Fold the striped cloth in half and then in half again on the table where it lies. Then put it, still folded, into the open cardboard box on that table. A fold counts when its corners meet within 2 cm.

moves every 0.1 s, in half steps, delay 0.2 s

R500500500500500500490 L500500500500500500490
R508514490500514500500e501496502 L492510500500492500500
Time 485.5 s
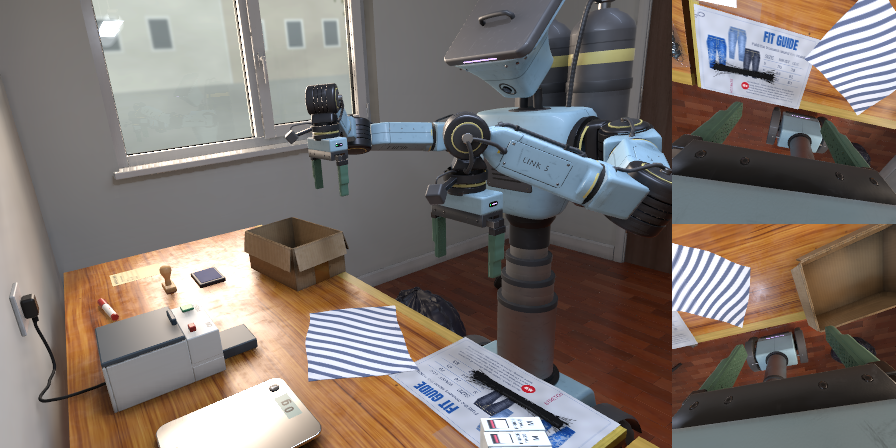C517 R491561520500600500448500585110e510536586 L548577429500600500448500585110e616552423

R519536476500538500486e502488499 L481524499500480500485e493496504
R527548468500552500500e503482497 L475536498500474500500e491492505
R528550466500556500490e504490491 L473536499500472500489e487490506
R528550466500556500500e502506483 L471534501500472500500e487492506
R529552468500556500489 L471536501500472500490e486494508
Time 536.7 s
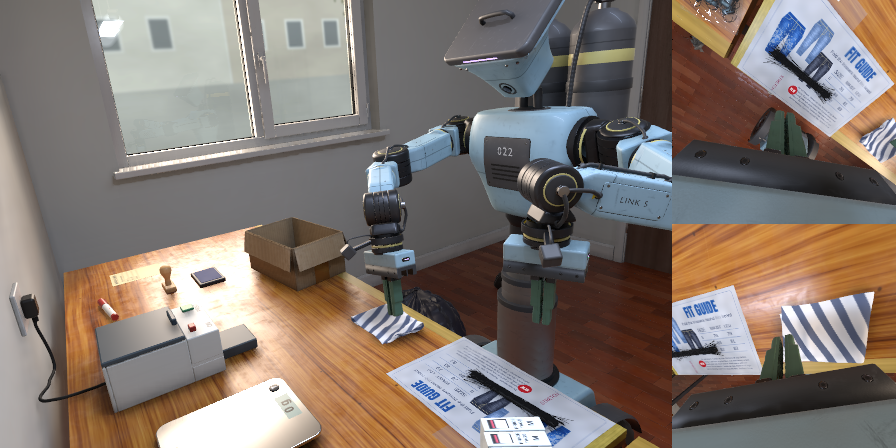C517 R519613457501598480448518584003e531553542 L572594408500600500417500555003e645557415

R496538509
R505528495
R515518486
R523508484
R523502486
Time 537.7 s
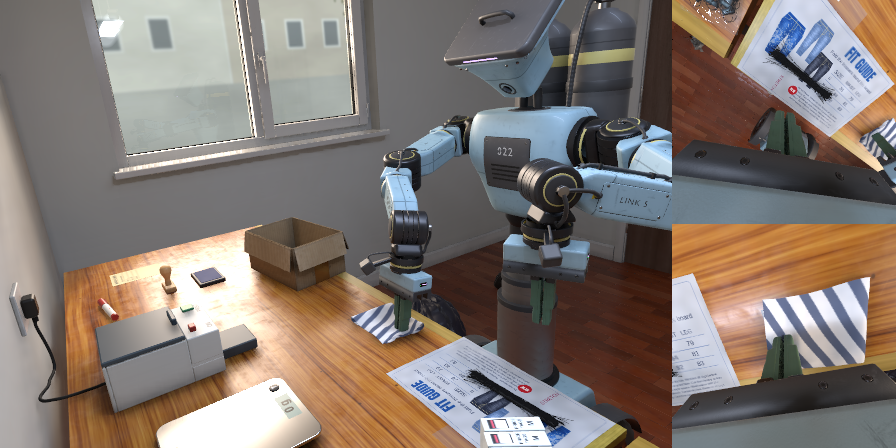C517 R524624460488599493448500586003e537556537 L572594408500600500417500555003e645557415

R515462508500500500519
R491460521503500497500
R464470535506500492529
R449486541505502488500
R447498541505502488510
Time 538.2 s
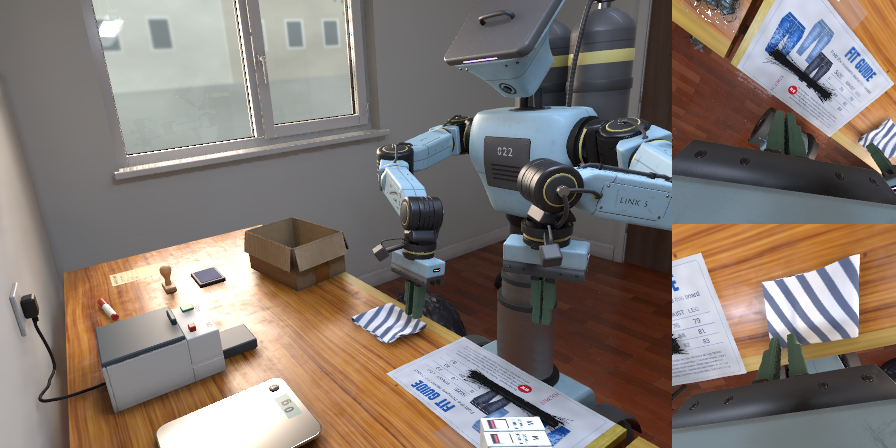C517 R529617463488599494448499586018e532551540 L572594408500600500417500555003e645557415

R446508539508502490500
R448514537508502490500
R463510524
R488504509501500498500
hold
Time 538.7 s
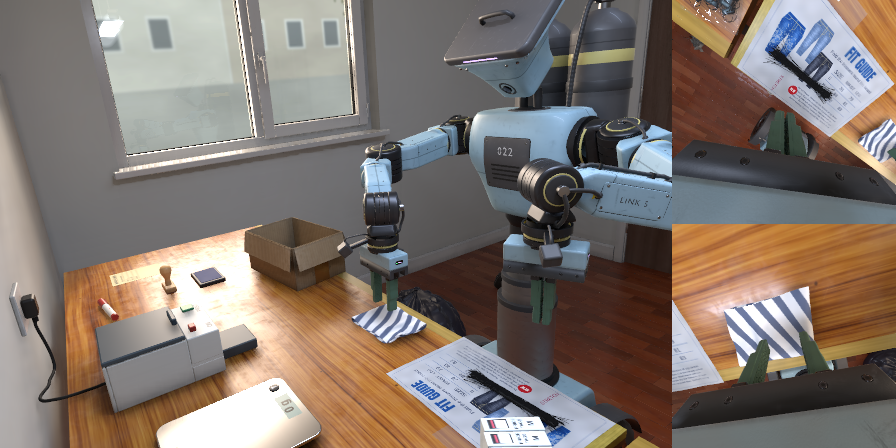C517 R514616474498600500450500587043e526552547 L572594408500600500417500555003e645557415

hold
R498502501
R498520499500498500500
R497542497500496500500
R499546496
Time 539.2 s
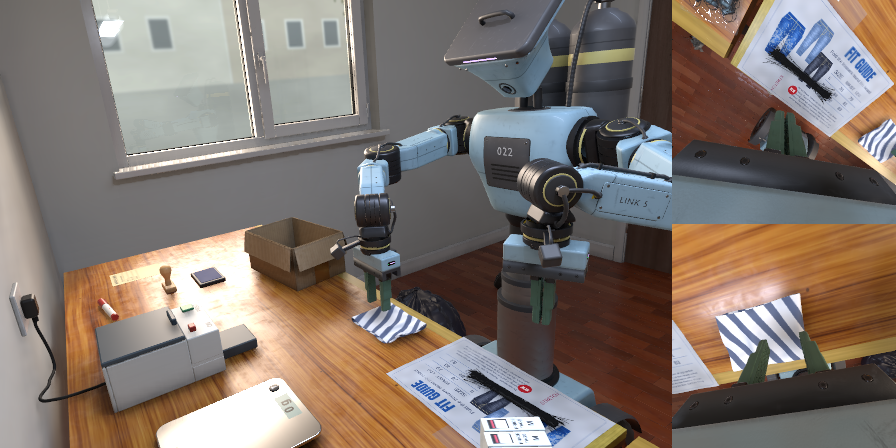C517 R513617475500600500450500587043e526552548 L572594409500600500417500555003e645557415

R499536498
R500522500
R501516502500500500497
R500514500500500500496
R500512500500500500495
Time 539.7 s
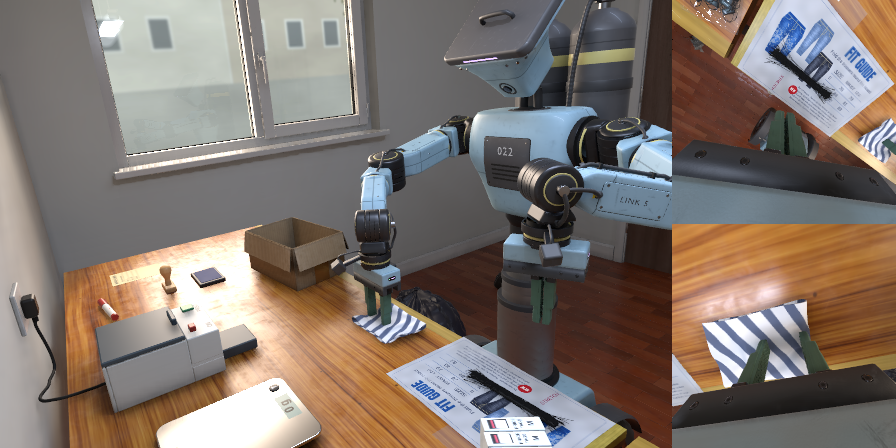C517 R512625475499600500448500586043e528557546 L573594409500600500417500555003e645557415

R500510500
R502510499500500500494
R502508499
R503508497500498500493
hold
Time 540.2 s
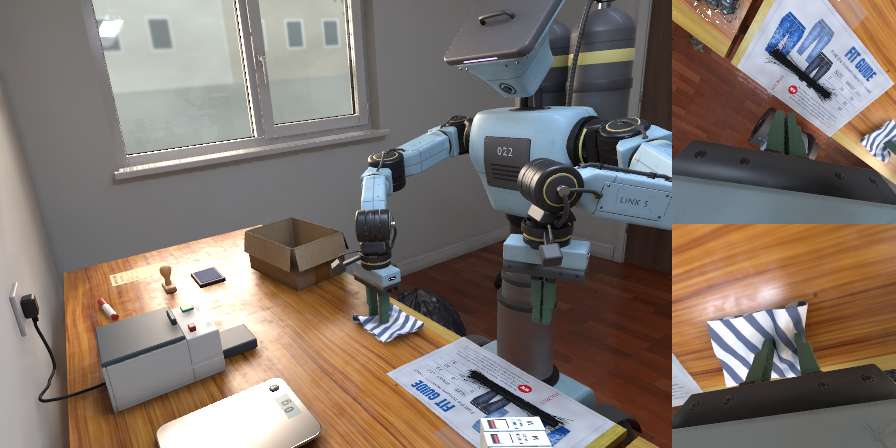C517 R512625474499600500448500586030e528557546 L572594409500600500417500555003e645557415

R503508497501500498494
R503508497
R503508497500500500493
R505508497
R503508497500500500496
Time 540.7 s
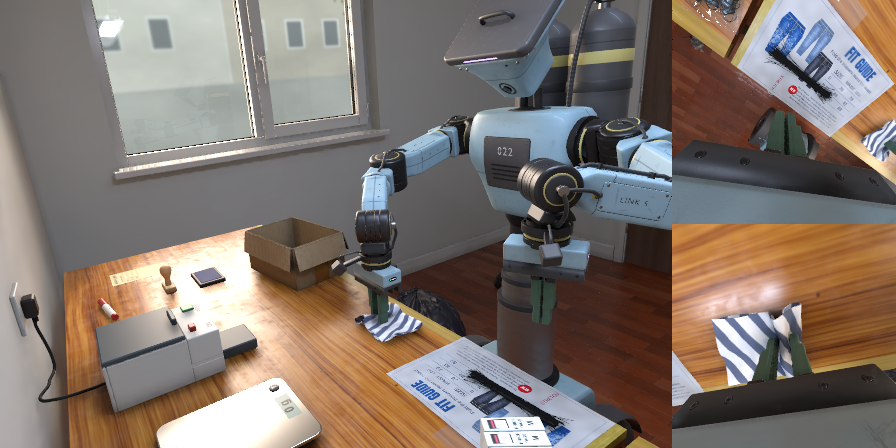C517 R513625474500600501448499585018e529557545 L572594409500600500417500555003e645557415

R505508495
hold
R503510497
R503508497
R505508497
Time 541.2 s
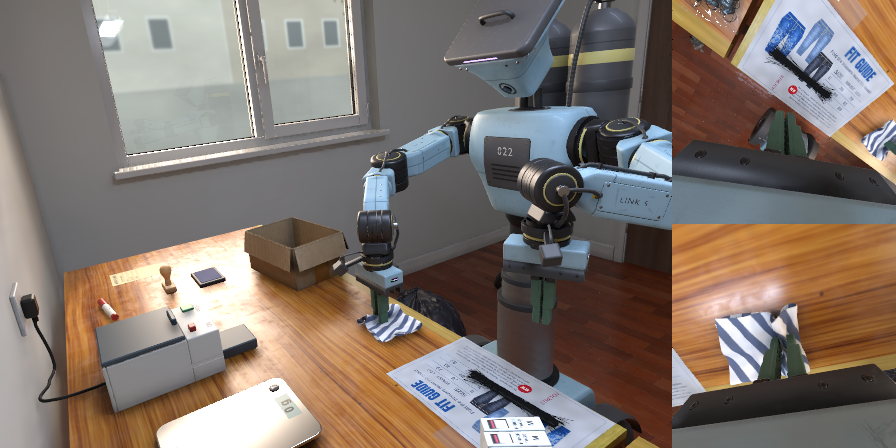C517 R513625473499600501448499585009e530557544 L572594409500600500417500555003e645557415

R505508497
hold
R503508497
hold
hold
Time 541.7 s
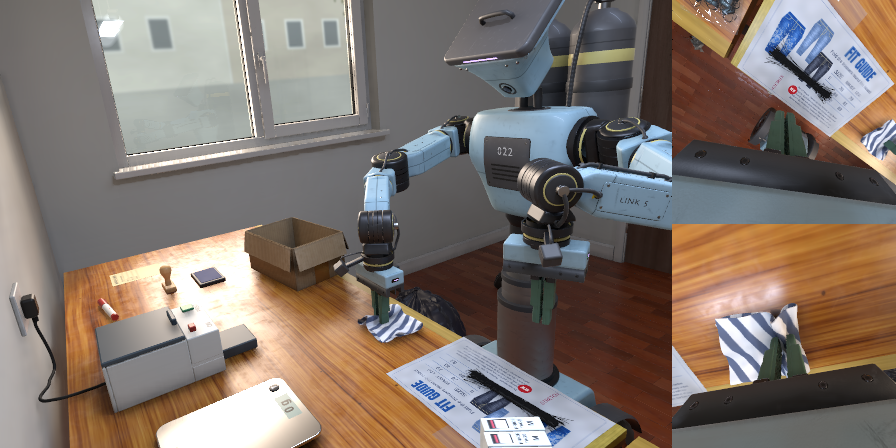C517 R513625472499600501448499585009e530557544 L572594409500600500417500555003e645557415

R503476497
R505450497499500498500
R500434500
R496430507
R487426520500498500500
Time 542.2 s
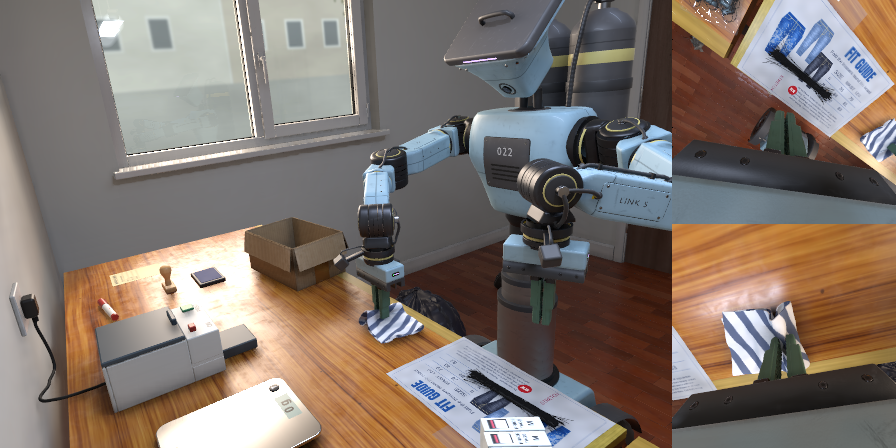C517 R514620472500600500448499585008e529554544 L572594408500600500417500555003e645557415

R483424529499496498500
R473422540499496498500
R469420548500494500500
R468422550500494500500
R469426548
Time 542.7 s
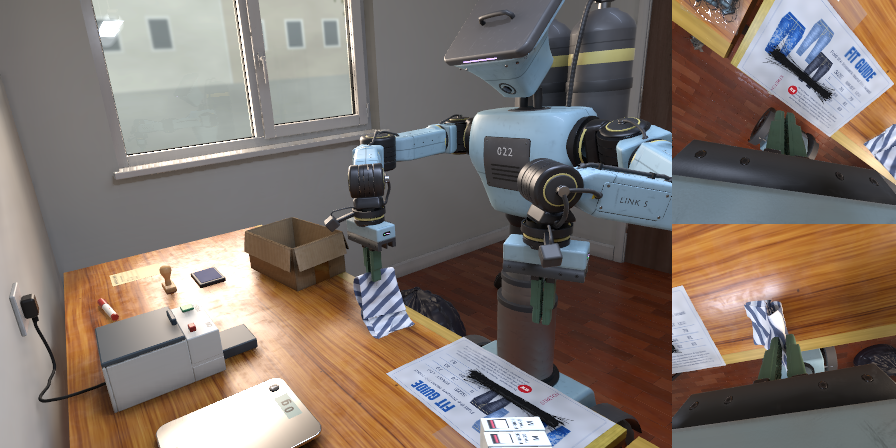C517 R510599478500600500446500584008e523543552 L572594408500600500417500555003e645557415

R483454527502498499500
R494484508502498499500
hold
hold
hold
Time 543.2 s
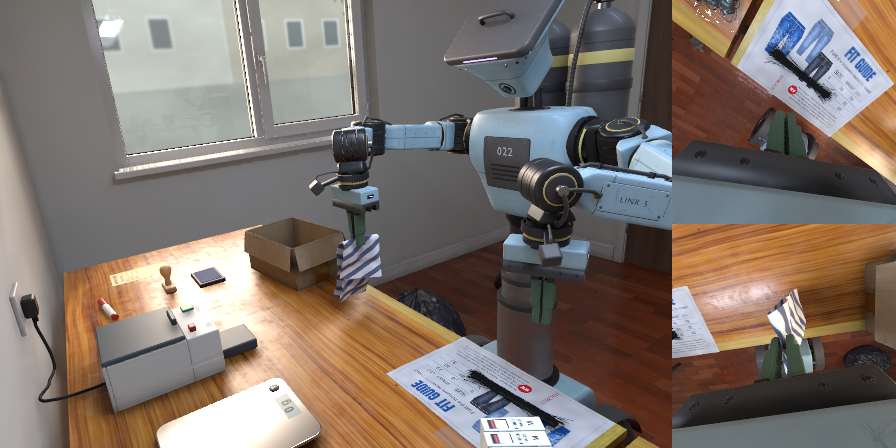C517 R504585487500600500443500582008e518535561 L572594408500600500417500555003e645557415

hold
hold
hold
hold
hold
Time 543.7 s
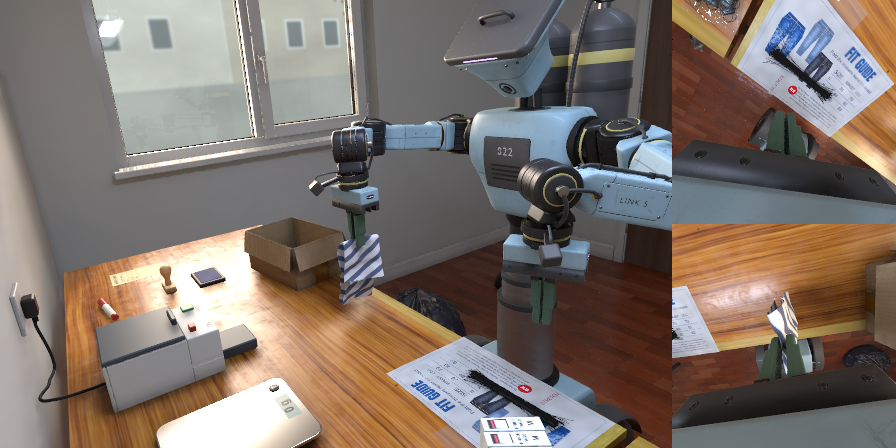C517 R504585487500600500443500582008e518535560 L572594408500600500417500555003e645557415

hold
hold
hold
hold
hold
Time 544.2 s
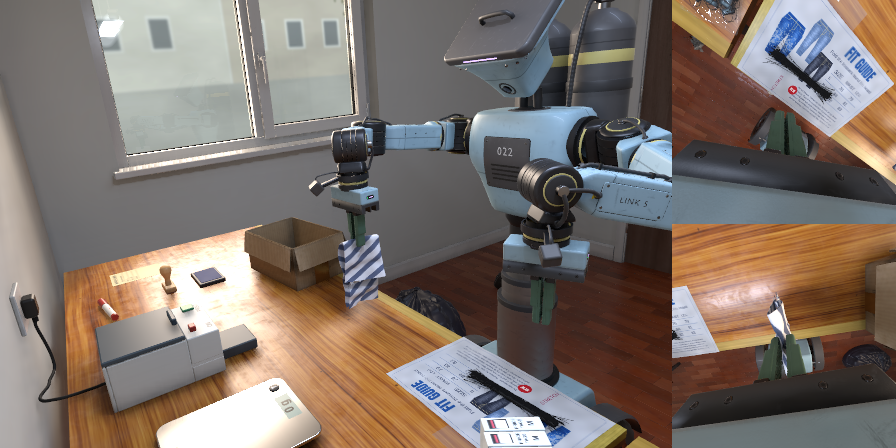C517 R504585487500600500443500582008e518535560 L572594409500600500417500555003e645557415

hold
hold
hold
hold
hold
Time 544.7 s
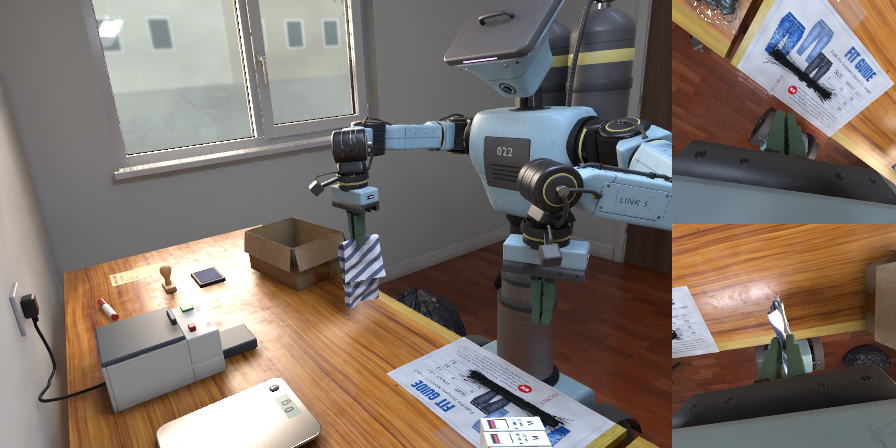C517 R504585487500600500443500582008e518535560 L572594409500600500417500555003e645557415

hold
hold
hold
hold
hold
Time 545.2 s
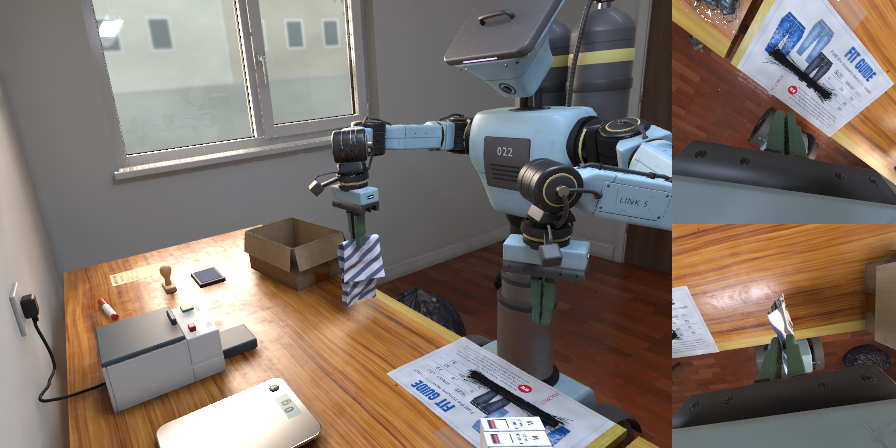C517 R504585487500600500443500582008e518535560 L572594409500600500417500555003e645557415

hold
hold
hold
R511502480500506500500
R521506463500510500500
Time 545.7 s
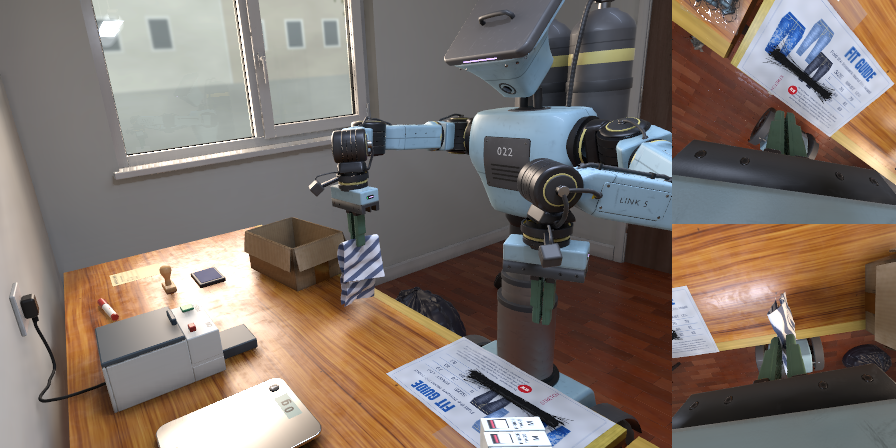C517 R504585487500600500443500582008e518535560 L572594408500600500417500555003e645557415

R517516473501508502500
R503526495
R491532513498502501500
R488532518
R487530522
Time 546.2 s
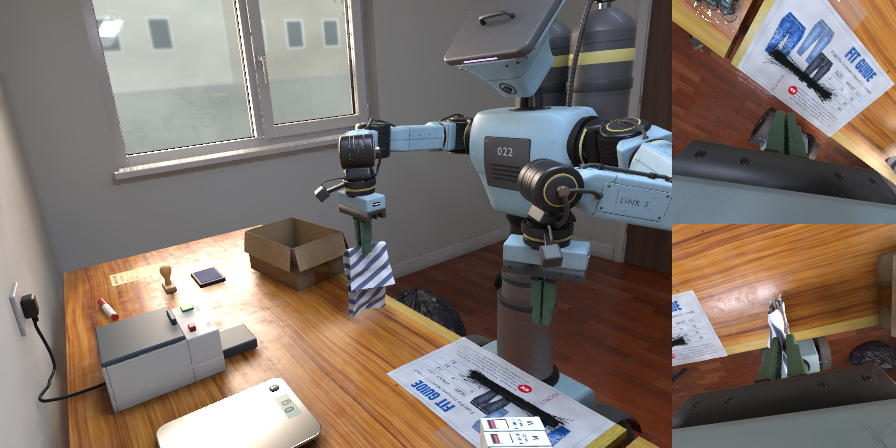C517 R507588482500600500448499585008e521537556 L572594408500600500417500555003e645557415

R485530523
R485530523
R489530520
R493532512
R495530505
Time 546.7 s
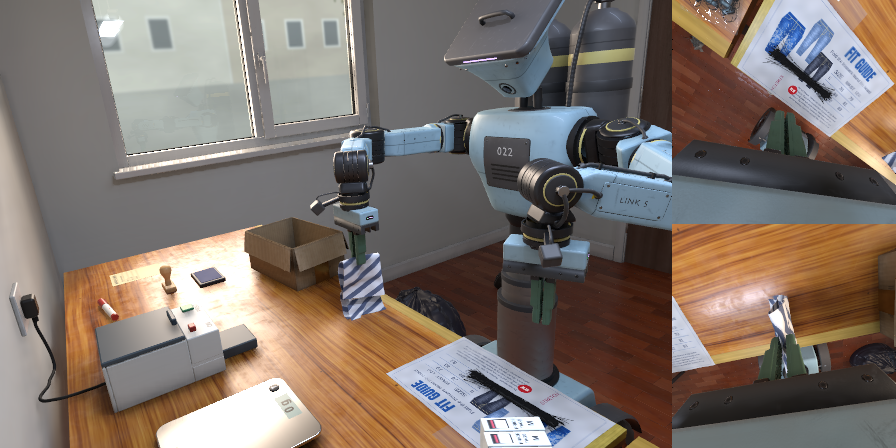C517 R503597488500600499448500586008e517541562 L572594408500600500417500555003e645557415

R499518502
hold
hold
hold
hold
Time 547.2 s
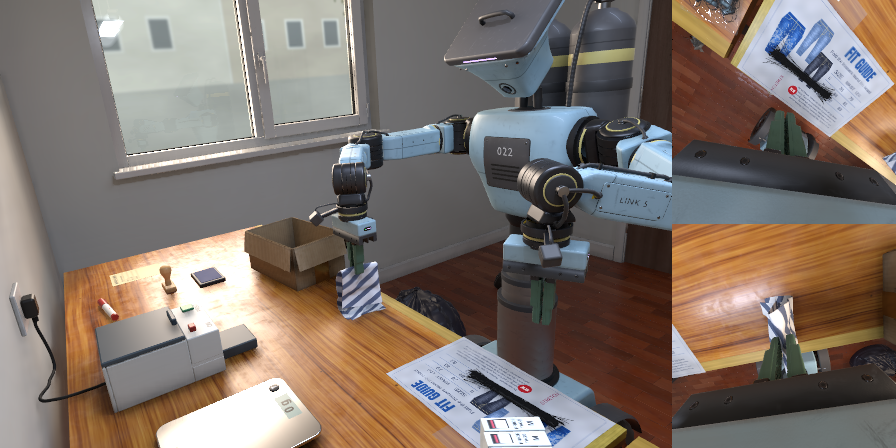C517 R502602490500600500448500586008e516544564 L572594408500600500417500555003e645557415

R497512505502500499500
R493526512
R489532522
R486530526
R485530529
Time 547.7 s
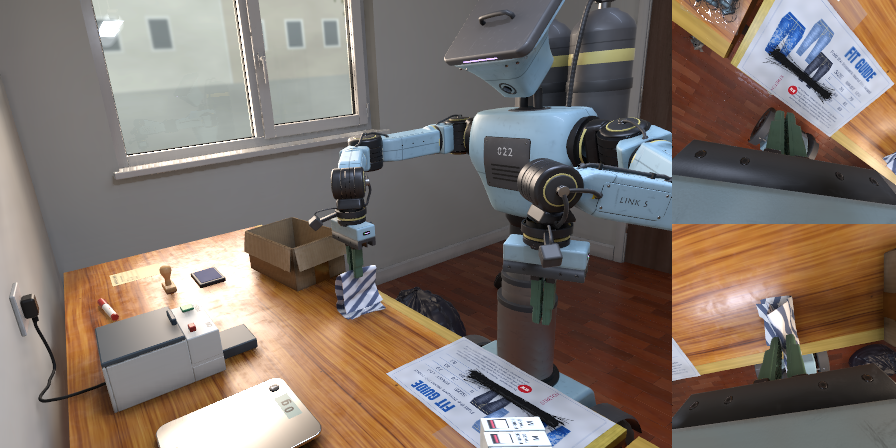C517 R501606492500600500448500586008e516546564 L572594408500600500417500555003e645557415

R483532527
R483534527
R486536526500498500500
R487536522
R487534520
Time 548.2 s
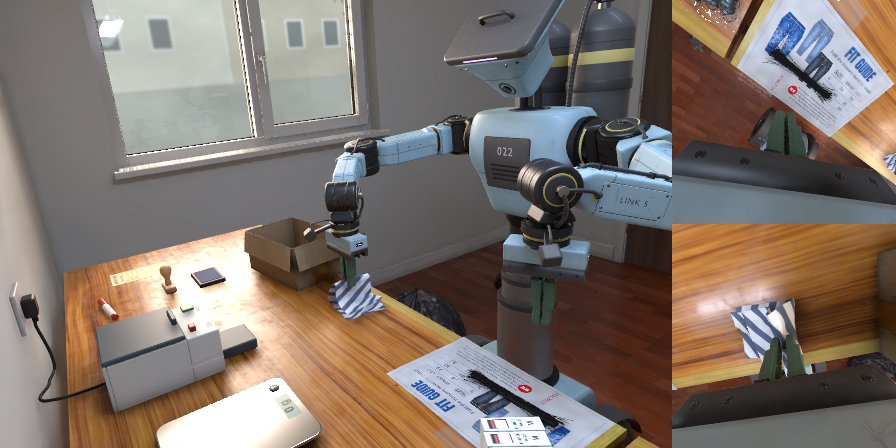C517 R497615499500600500448500585008e513550571 L572594408500600500417500555003e645557415

R490532517
R493526512
R495516505
hold
R500500500
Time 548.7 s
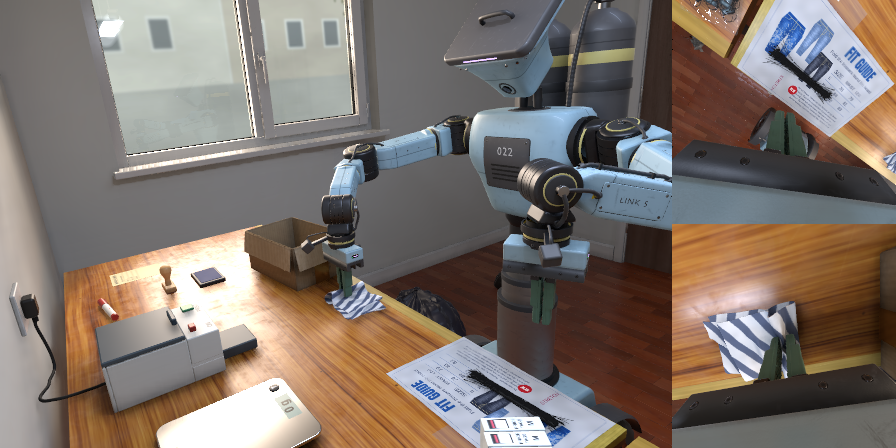C517 R494623504500600500448500585008e513554575 L572594409500600500417500555003e645557415

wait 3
R500502500500502500500
R501504498
R504504493500504500500
R505502488500506500500
R508500483500506500500
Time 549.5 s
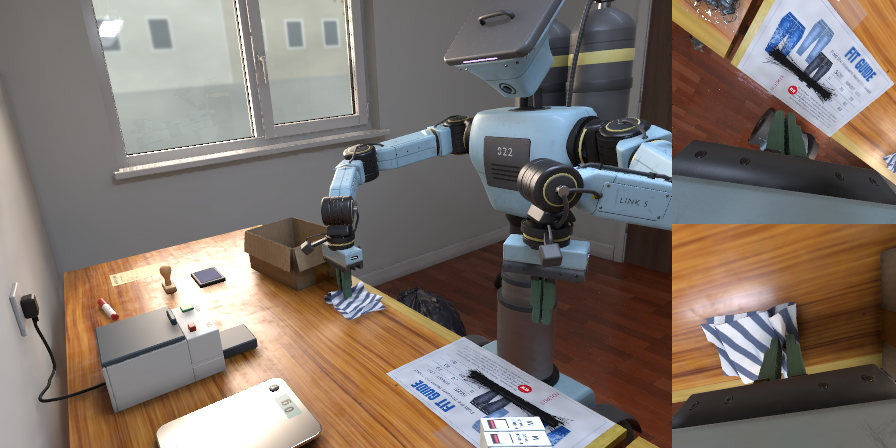C517 R494624504500600500448500586008e513555575 L572594409500600500417500555003e645557415

R510500483500508500500
R508500483500508500500
R508500483500506500500
R505500488500504500500
hold
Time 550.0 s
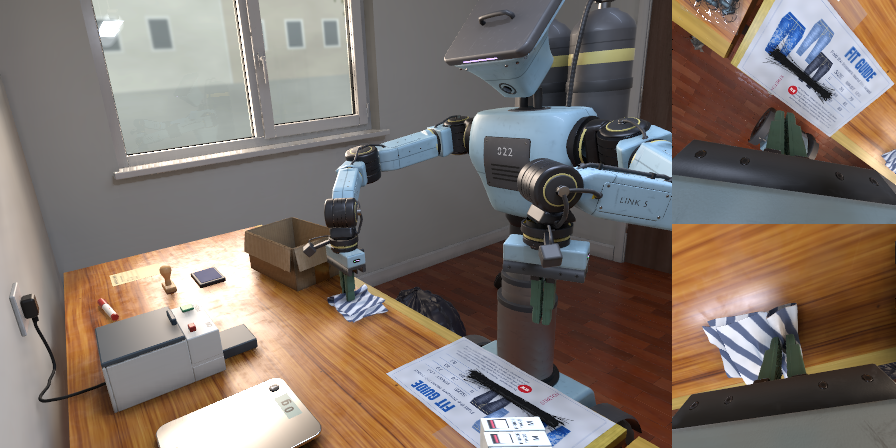C517 R496624500500600500454500589008e514555571 L572594409500600500417500555003e645557415

hold
hold
R500504500498500499500
R500508500496500499500
R500508500
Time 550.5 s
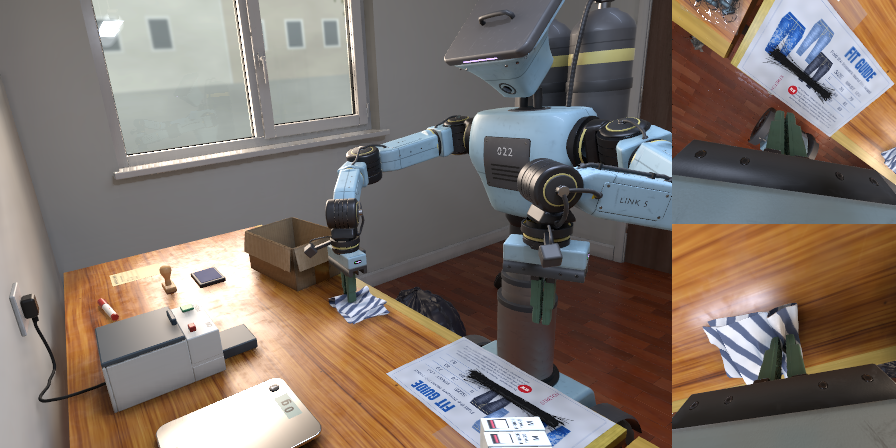C517 R497624498500600500456500590008e515555569 L572594408500600500417500555003e645557415

R500506500498498501507
R502504499
R502504499499500498508
R501504498
R501502498500500500507
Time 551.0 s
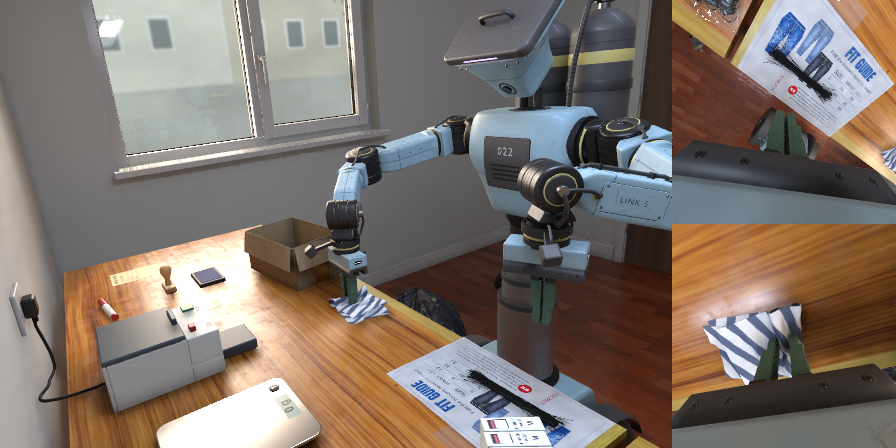C517 R497625498500600498455502589021e514556571 L572594408500600500417500555003e645557415

R501502498
R501504498500500500507
hold
R501504498500500500507
R503504495
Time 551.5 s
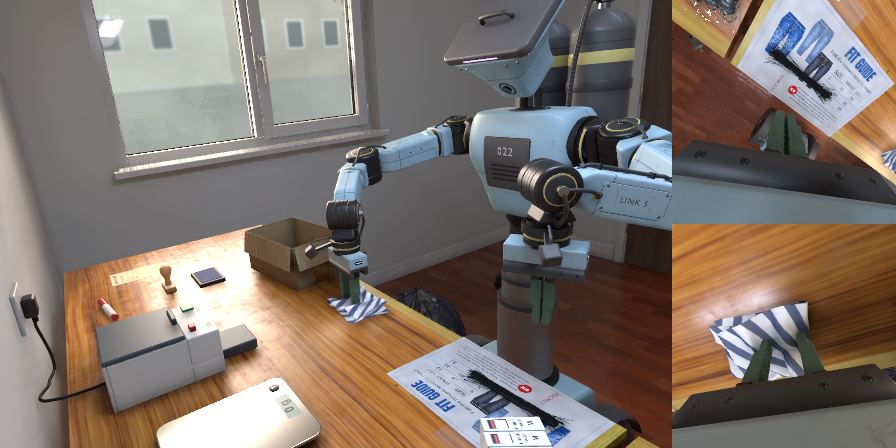C517 R498625497500600498455502589036e515556570 L572594409500600500417500555003e645557415

hold
R501504498
R501504496
hold
hold
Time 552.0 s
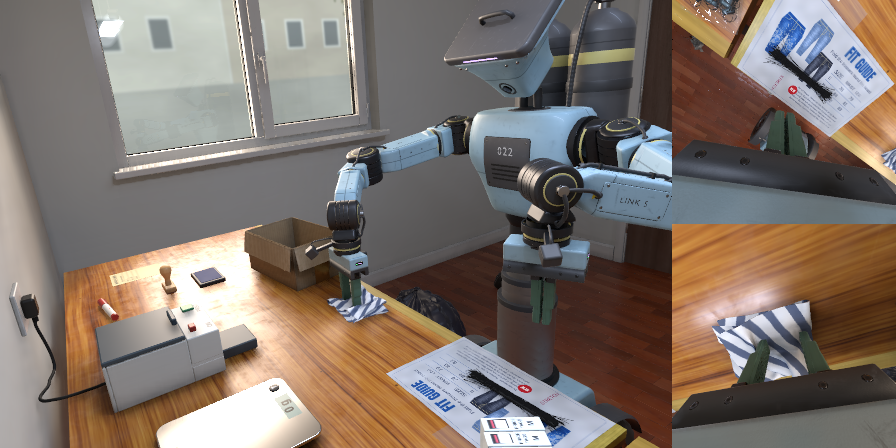C517 R498625496500600498455502589043e515556569 L572594409500600500417500555003e645557415

R502504499
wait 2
R500504500502500499500
R500508500504502499500
R502508499504502501500
R502508499
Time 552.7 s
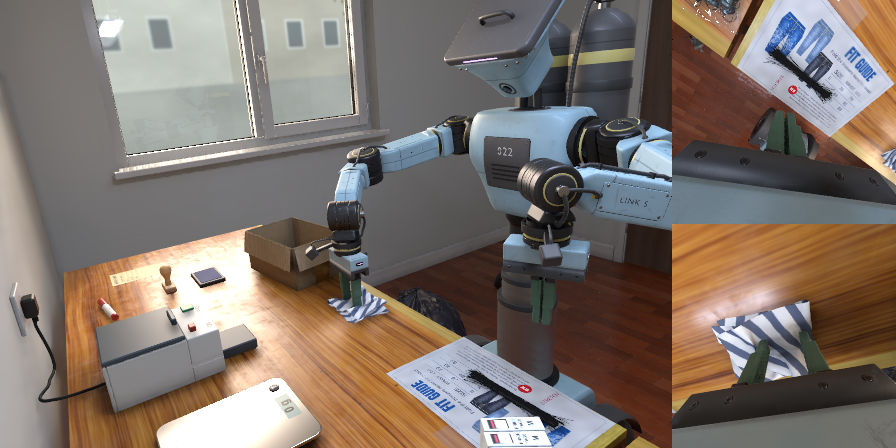C517 R498625496500600499456501590043e515556568 L572594409500600500417500555003e645557415

R502508499500500500493
R502510499
R501510498499500498490
R503508497
R503510497500498500495
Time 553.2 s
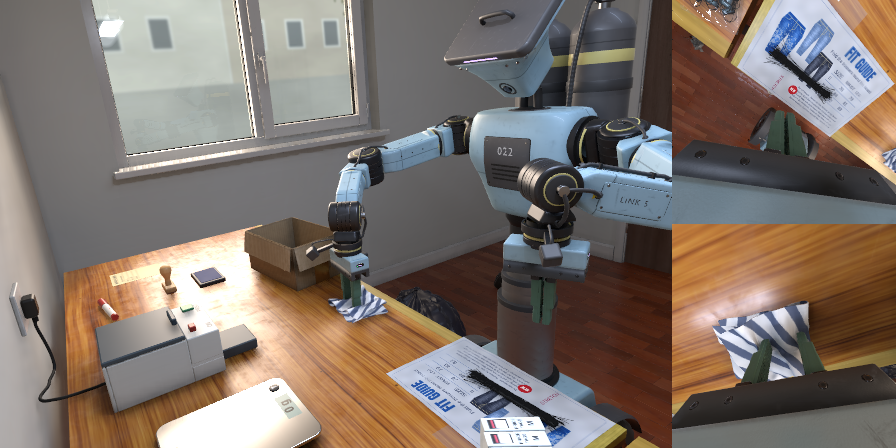C517 R498625496499600500456500590030e516556567 L572594409500600500417500555003e645557415

R503510495
R503508497500500500493
R503508497
R503510497501500498493
hold
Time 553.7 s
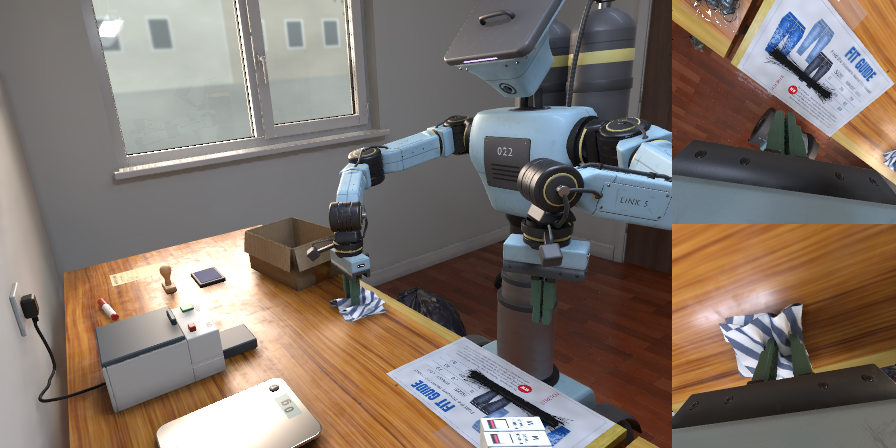C517 R498625495499600500456500590018e516556566 L572594409500600500417500555003e645557415

R503508497500500500495
R505510495
R503510497
hold
hold
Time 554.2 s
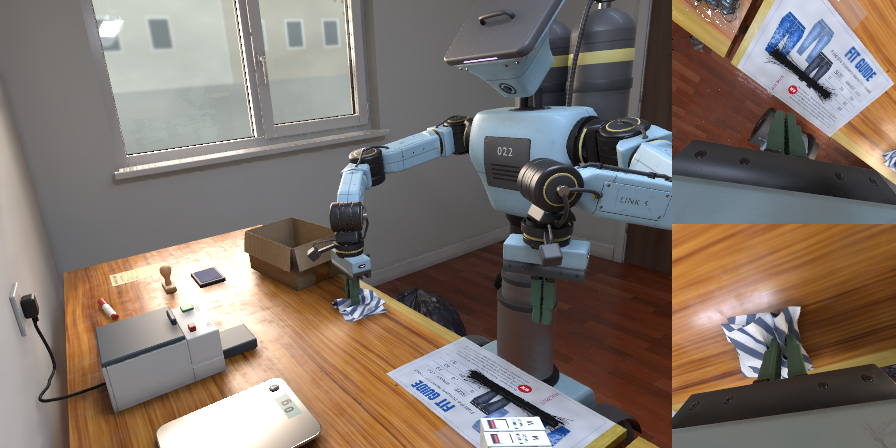C517 R499625494499600500456499590009e516556565 L572594409500600500417500555003e645557415

hold
R501508498499500498495
R503508497499500498495
hold
hold
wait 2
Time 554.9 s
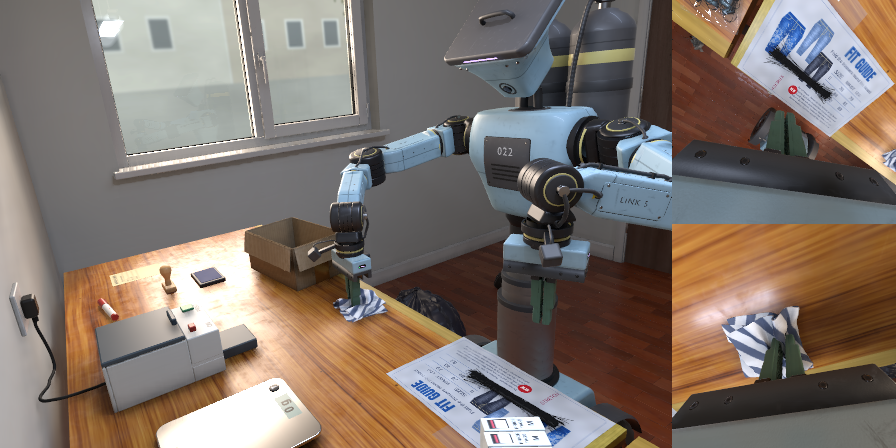C517 R499625494499600500456500590007e517556565 L572594409500600500417500555003e645557415

hold
R501482498499498498500
R503462495
R504448493
R503440495
R499428498
R500422500
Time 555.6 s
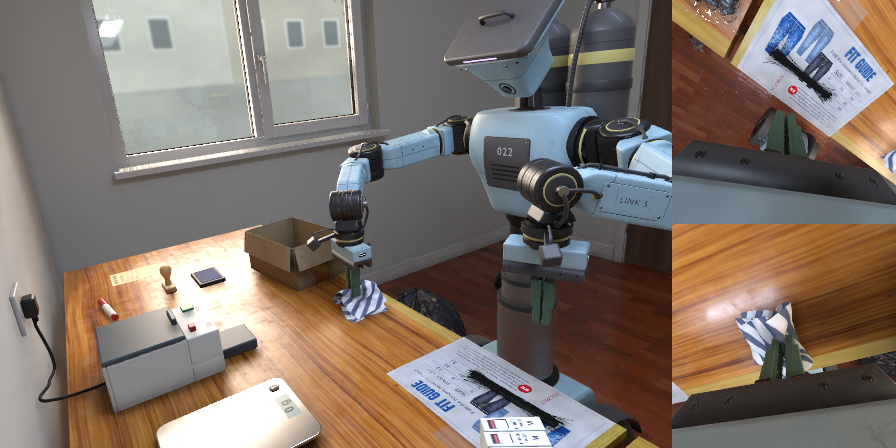C517 R500616493500600500455500589006e516553565 L572594408500600500417500555003e645557415

R497416505
R496420507
R497452505
R500484500
hold
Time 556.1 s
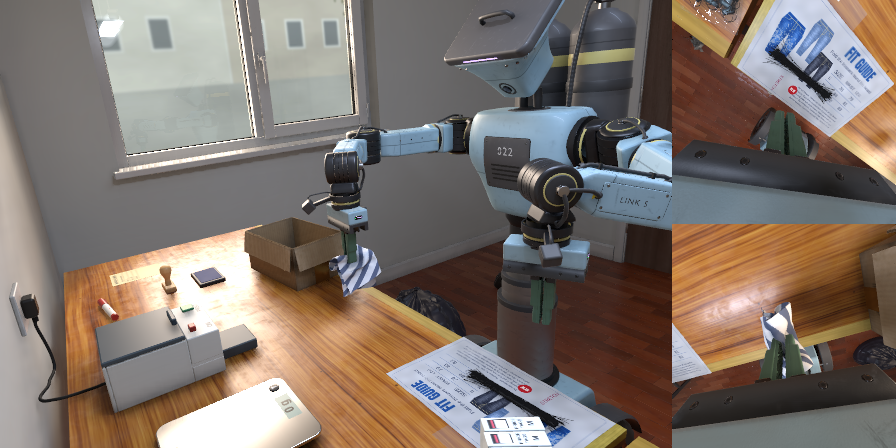C517 R499595494500600500455500590006e515542567 L572594409500600500417500555003e645557415

R500500500
hold
hold
hold
hold
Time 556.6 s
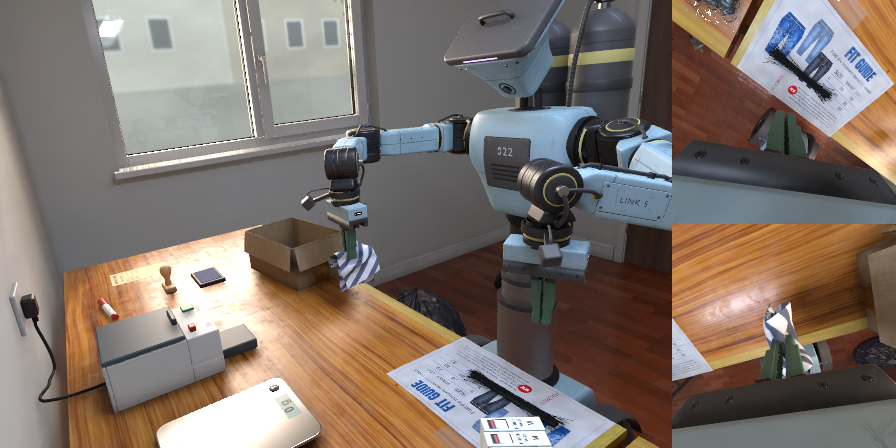C517 R499595494500600500455500589006e515541567 L572594409500600500417500555003e645557415

hold
R503504495500498500500
R513516478500496500500
R522530459500492500500
R525538454500490500500
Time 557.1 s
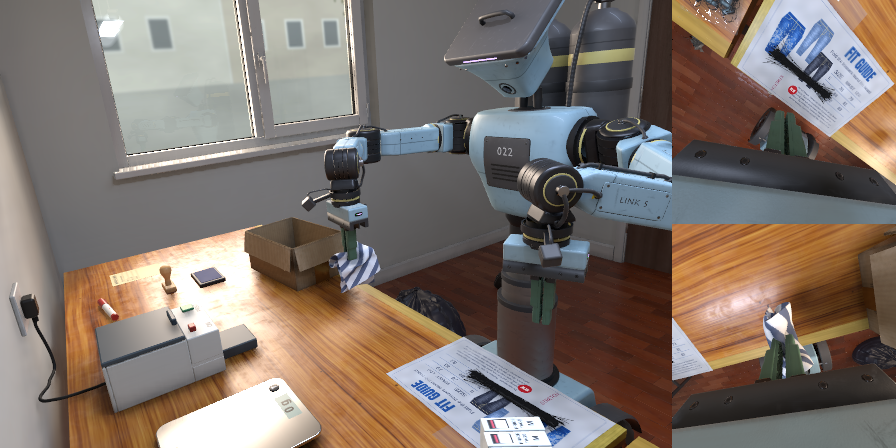C517 R500595493500600500454500589006e515541566 L572594409500600500417500555003e645557415

R522540459501492502500
R512544476501494502500
R503546495
R492542515
R483538527
